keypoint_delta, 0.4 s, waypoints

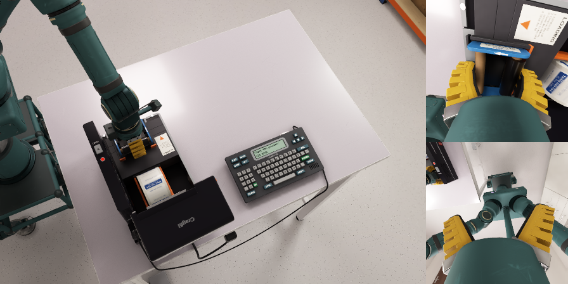R -588 492 312, 0 100 0, -90 0 -43, 87. L -177 966 436, 0 100 0, 45 0 -89, 63. Camera 1050, 4 91 41, 100 -5 0

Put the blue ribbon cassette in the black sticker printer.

R500500500 L500506500509501482491501517
